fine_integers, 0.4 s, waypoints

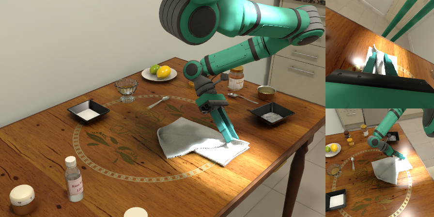R 27 -205 39, -78 21 -59, -3 93 37, 30. Camera -520 709 738, 60 -63 -49, -73 -69 0
2698,-20543,3911,2416,-22258,-4139,2985

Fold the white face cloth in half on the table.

3991,-19674,7214,2488,-22083,-3037,3985
